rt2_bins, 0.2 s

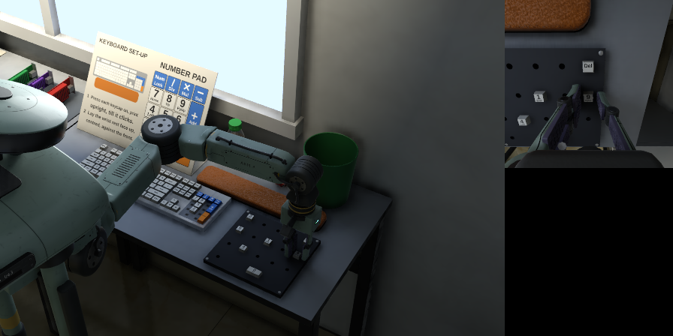R 687 -250 833, 0 0 -100, 17 -98 0, 27. Base. Camera -333 -977 2169, 57 50 -65, 66 -75 1

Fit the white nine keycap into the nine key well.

0 128 128 128 128 128 128 231 128 128 128
